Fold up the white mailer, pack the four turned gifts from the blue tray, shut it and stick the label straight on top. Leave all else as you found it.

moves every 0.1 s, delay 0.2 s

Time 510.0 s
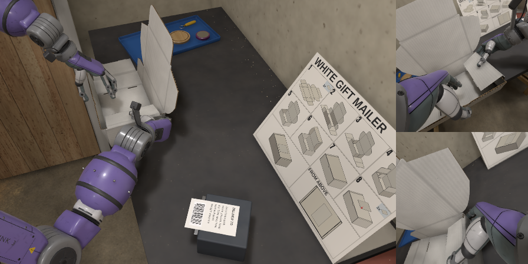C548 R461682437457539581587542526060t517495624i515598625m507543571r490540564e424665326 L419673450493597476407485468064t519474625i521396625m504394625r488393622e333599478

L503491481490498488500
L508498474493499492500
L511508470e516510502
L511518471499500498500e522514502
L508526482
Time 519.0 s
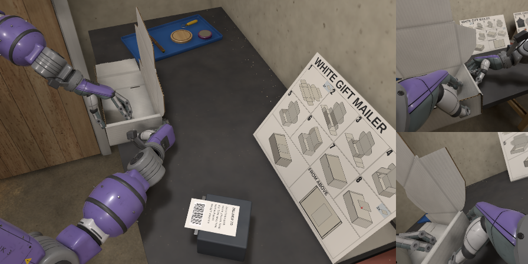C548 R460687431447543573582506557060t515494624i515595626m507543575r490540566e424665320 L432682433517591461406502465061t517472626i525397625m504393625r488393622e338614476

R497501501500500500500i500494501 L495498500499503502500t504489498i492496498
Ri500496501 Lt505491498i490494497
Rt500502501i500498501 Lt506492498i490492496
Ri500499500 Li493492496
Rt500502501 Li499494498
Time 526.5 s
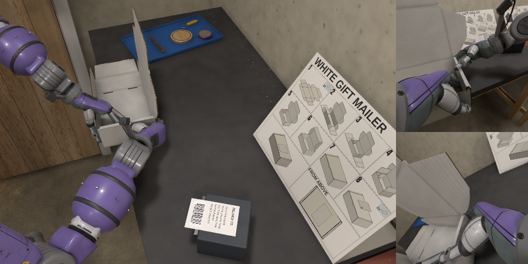C548 R456683431450541576586524544061t533494624i514598625m507543575r490540566e424665317 L428691426510591459404499473062t519468626i522389622m504393626r486391622e340618475

Rt468504499
Rt467504498i502492502
Rt466504498
Rt466504497
Rt465504497
Rt466504497
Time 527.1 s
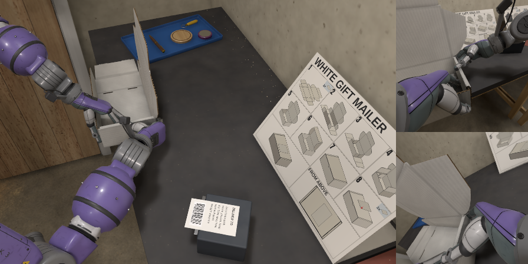C548 R456682431450540576586525544061t529495624i515598626m507543575r490540566e424665318 L428691426510591459404498473061t519467626i522389622m504393626r486391622e340618475

Rt467503497
Rt467503497
Rt466503497
Ri502493501 L499501501
L496500504499502501500
L494498507r502503500
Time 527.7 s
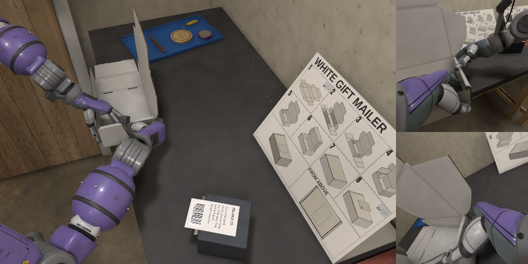C548 R456682432450540577586525543061t527494624i515598626m507543575r490540566e423665318 L428691426510591459404498473061t520467626i522389622m504393626r486391622e340618475

L495496509t499492498i503503501r505505500
R495510499497498501500i501494501 L497496507t498493498i501503501r507505500
R497507499494498507500t466504497 L498497505t497494498r502502500
R499505499492498512500t466504496i500495501 L498497503t496494498r499499500
R499503499491498514500t470505496 Lr497498500
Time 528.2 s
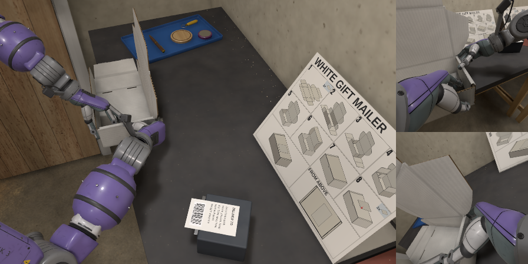C548 R455681432448540575585530543062t523494624i516597626m507543575r490540566e424665318 L425690428509590458403497475053t520463625i525396625m504393626r491395621e338615476

R500503499491496514500t476506496 L498498502
R502502500492494512500t483507497i498495501m499501500 L498499502t499496499
R505503499494489508500t488506498 L497499502500500500500t500496499r497499500
R508502498497483504500t493506499i497496500 L497500501t502496499r496500501
R509503496501483499500t497506500i497496500 L497499500t502495499r499500500
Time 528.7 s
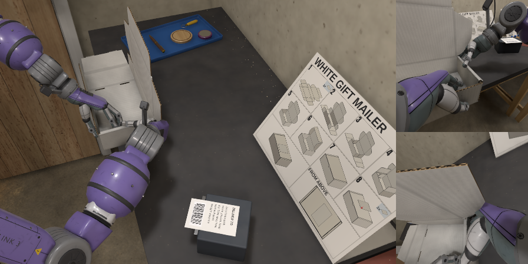C548 R456680432436536568573555540061t500494622i518597626m506543574r490540566e430662323 L424689429509590458403497475052t518462625i525397625m504393626r488393621e336614476

R507505496504487494500t499506501i496497500 L496500500t502496499
R505507496507493490500t502506502 L495500500r501503500
R503509497510498487500t503507502i497499500 L495501500r501505501
R502509497509500490500t501510503i499501500 Lr501506502
R501508498505500494500t498512502i501504499 Lt499499500r501502501
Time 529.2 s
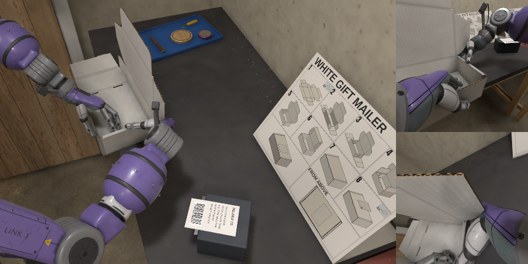C548 R459681430427538556568547556064t509490623i514594626m506544575r490540566e437658327 L422689429509590458403498475049t521459624i525397625m504393626r487393621e334614476

Rt493513502 Lr500498500
Rt490514502
Rt489515502 Lr499497499
Rt487515501
Rt486516501
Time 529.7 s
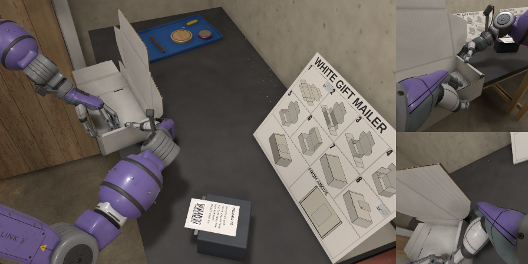C548 R459682430429539559571539559065t520491624i515598625m506544575r490540566e434659324 L421689428509590458403497475047t521457624i525397625m504393626r488394622e334614476

Rt486516501
Rt485517501
Rt485518501
Rt484518501
Rt483519501
Rt483520501
Rt482520500
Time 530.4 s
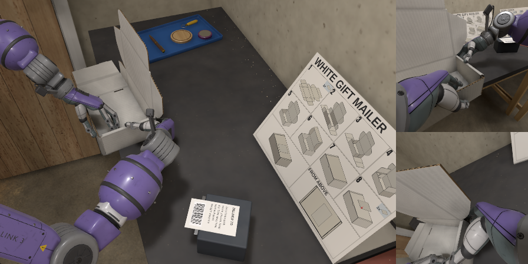C548 R459682430429539559571539559064t519492624i515598625m506544575r490540566e434659324 L421689428509590458403497475048t521457624i525397625m504393626r487393621e334614476

R502506499499499500500t482520500
R503504500496498503500t481521500
R504502501493498506500
R504501503491497507500
R504501503491497508500t487518499
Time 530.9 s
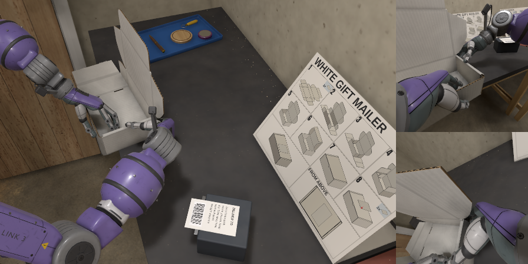C548 R459681430427538557568545558061t514495624i515598625m506544575r490540566e435659325 L421689428509590458403497475048t521457624i525396625m504393626r487393621e334614476

R505500503491497509500
R505500502492497508500t494514500i500499501
R503500501t498510500
R501501500498499501500t501506501
Rt503502501 L500501500
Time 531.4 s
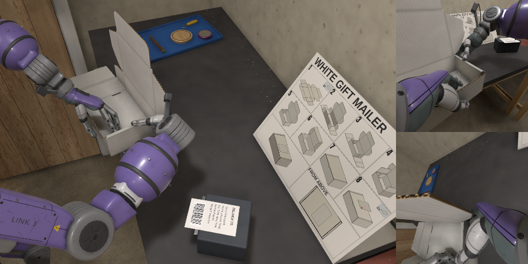C548 R460680432419534548557562553052t503505624i515599625m506544575r490540566e441653333 L421689428509590458403497475048t521457624i525396625m504393626r487393621e334614476

Rt505500501i500498500
R500501501t506498501 L498500501500498500500
R501498500t507496500 L493499504500491500500
R501496500t506492500 L487499508500485500500e481504497
R501494499t505491499 L484499510501482500500
R501495499i500501500 L485498512501482500500
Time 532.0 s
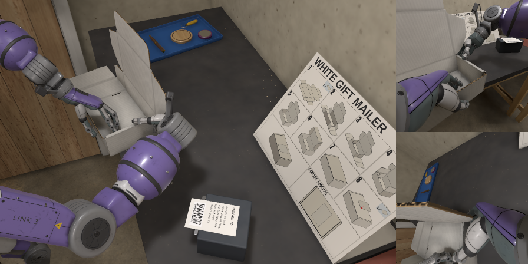C548 R460680432419534547557563553052t510504625i515598625m506544575r490540566e442653334 L420689429511590458405497470048t521457624i525396625m504393626r487393621e331615475

R502494500 L487499515500488500500
R501495499 L487500519500494500500
R502497498 L487501522
R504500496 L488501522
R504501496 L494501519
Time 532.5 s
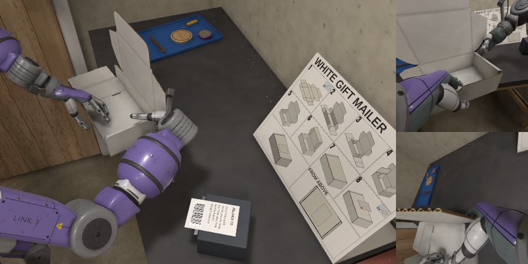C548 R461677431419534547557563553061t515495624i515599625m506544575r490540566e443652333 L414688437520590463414498448048t521457624i525396625m504393626r487393621e321614474

R503501496 L500501517500501501500
L505501516500504501500
R501501499 L507501518500507500500
L507501520500510500500
L507501521499511500500
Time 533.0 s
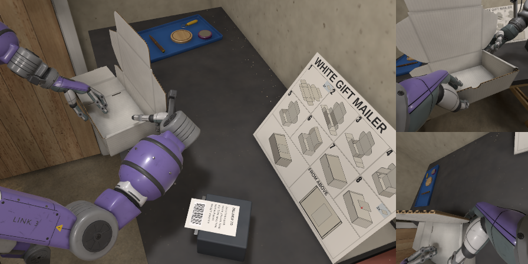C548 R462677430419534547557563553061t515495624i515599625m506544575r490540566e444652332 L411689446519591462413497450048t521458624i525396625m504393626r487393621e318610474

R500500500 L507500520499511500500i500498499e519480508
L507499518500509499500t499499499e520480507
L504498513501505499500e513486504
Le504496501
hold
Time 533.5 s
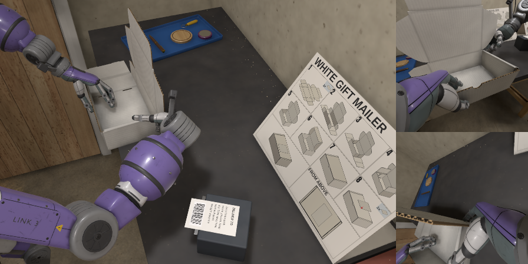C548 R463677429419534547557563553061t515495624i515599625m506544575r490540566e444652332 L415689456513590459406498466048t520458624i525397625m504393626r487393621e325603477

hold
R504500499 L494497499t501500500
R509500494 L489494499
R514498477 L490488501e484496497
R513497460 L495483502e488494498
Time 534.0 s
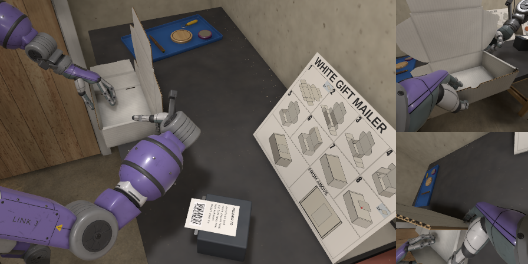C548 R463677429419534547557563553061t515495624i515599625m506544575r490540566e444652332 L414688457512590459405498468047t520457623i525397625m504393626r487393621e325601477

R495496454e497507454 L498480503e489494498
R472492460 L499480503500501501500e490494498
R459484470 L498480503
R459478477500499500500 L498480503
R470476490501496497500 L498481503
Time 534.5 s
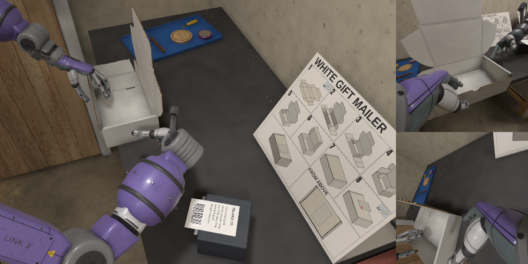C548 R462675413419535548558563553061t515495624i515599625m506544575r490540566e443654316 L411680458512590459405498468047t521457624i525397625m504393626r487393621e318599476

R480479502502492494500 L498481503
R489482512503488490500 L497484505500501500500
R495484516503487488500 L495487508502502501500
R497485517503486487500 L492491511503503502500
R497486517503486487500 L490494513504504503500
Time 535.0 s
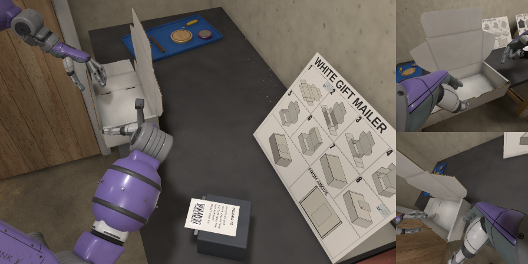C548 R448664408418541541558556559061t515495624i515599625m506544575r490540566e441654309 L410670460511591459405497468047t521457624i525397625m504393626r487393621e313596474

R496486516503486486500 L490495514505504503500
R496487516503487486500 L490495514505505503500
R497491516503487487500 L490496514505505502500
R497496516504487487500 L490496514505504502500
R497499516504486486500 L490495514505504503500
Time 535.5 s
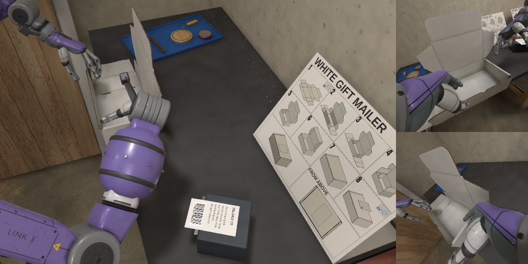C548 R447658416423559523553539575061t515495624i515599625m506544575r490540566e448649320 L405667467504594465403495475047t521457624i525397625m504393626r487393621e309595473

R496500516503487486500 L489495514505504503500
R495501516503487487500 L489496514505505503500
R495501516503487487500 L489498514505505503500
R496501515503487486500 L489500514504505503500
R496501516504487486500 L489502514504504503500
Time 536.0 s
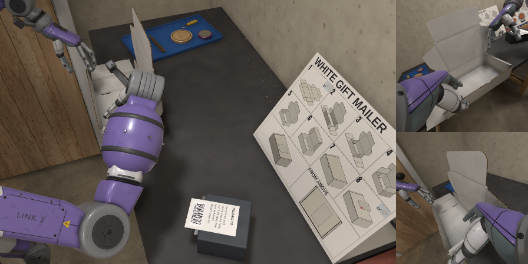C548 R445657423433574511542525587061t515495624i515599625m506544575r490540566e451645330 L400665473499596473402493481047t521457624i525397625m504393626r487393621e306595472

R495502516504487487500 L489502514505504503500
R494502516503486486500 L489502513505505503500
R495503515503486486500 L489502514505505503500
R494503514503487486500 L489503514505504503500
R495505514503487487500 L489503514505504503500
